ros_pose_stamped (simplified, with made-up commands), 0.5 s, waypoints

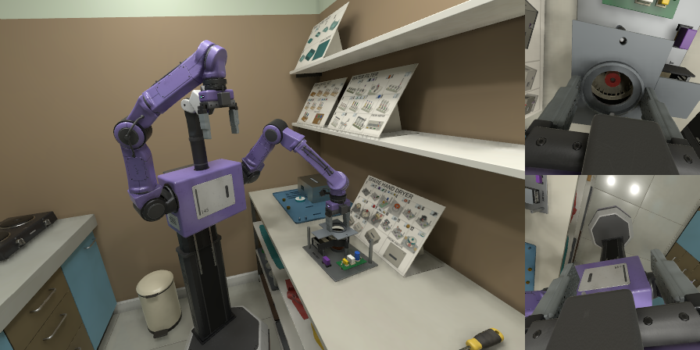R 351 -74 598, 0 0 -100, 0 -100 0, 94. L 507 364 125, 0 1 -100, -40 -92 -1, 78. Base. Camera 975 -497 682, -70 65 -30, 70 71 -8
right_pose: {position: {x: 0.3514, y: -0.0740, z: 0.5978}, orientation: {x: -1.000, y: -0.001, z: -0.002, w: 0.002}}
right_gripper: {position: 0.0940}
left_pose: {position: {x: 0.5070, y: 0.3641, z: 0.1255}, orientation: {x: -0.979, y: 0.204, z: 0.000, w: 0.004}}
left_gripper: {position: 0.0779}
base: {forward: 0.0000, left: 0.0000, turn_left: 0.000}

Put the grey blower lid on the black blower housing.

right_pose: {position: {x: 0.3510, y: -0.0737, z: 0.5979}, orientation: {x: -1.000, y: -0.001, z: -0.003, w: 0.002}}
left_pose: {position: {x: 0.5069, y: 0.3643, z: 0.0981}, orientation: {x: -0.979, y: 0.204, z: 0.000, w: 0.004}}
left_gripper: {position: 0.0679}
base: {forward: 0.0000, left: -0.0001, turn_left: 0.000}
